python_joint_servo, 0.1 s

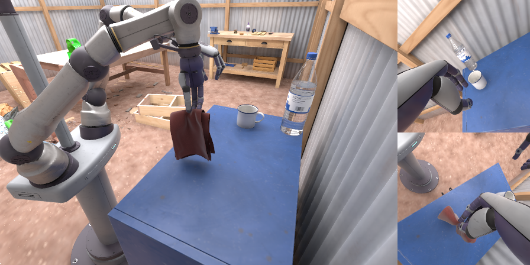R joints -31 52 32 -21 102 -65, 561 -118 196, 9 -62 -78, 3 79 -62, 0, tips 18 49 134, 23 63 139, 5 60 137, -12 55 134. L joints -19 19 95 -48 31 38, 608 180 204, 17 -2 -98, -98 11 -17, 31, tips 17 -28 137, 25 -75 138, 6 -75 138, -14 -75 134. Camera 658 -655 463, -11 83 -54, 99 12 -2
right.servo_j([-0.540, 0.900, 0.563, -0.372, 1.776, -1.139])
right.gripper.move(0.000)
right.move_thumb(0.018, 0.049, 0.134)
right.move_index(0.023, 0.063, 0.139)
right.move_middle(0.005, 0.060, 0.137)
right.move_ring(-0.012, 0.055, 0.134)
left.servo_j([-0.334, 0.337, 1.656, -0.831, 0.547, 0.663])
left.gripper.move(0.031)
left.move_thumb(0.017, -0.028, 0.137)
left.move_index(0.025, -0.075, 0.138)
left.move_middle(0.006, -0.075, 0.138)
left.move_ring(-0.014, -0.075, 0.134)

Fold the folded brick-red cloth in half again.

right.servo_j([-0.500, 0.814, 0.753, -0.331, 1.654, -1.118])
right.move_thumb(0.021, 0.074, 0.122)
right.move_index(0.021, 0.042, 0.129)
right.move_middle(0.005, 0.050, 0.133)
left.gripper.move(0.030)
left.move_thumb(0.017, -0.028, 0.136)
left.move_index(0.025, -0.076, 0.138)
left.move_middle(0.005, -0.075, 0.137)
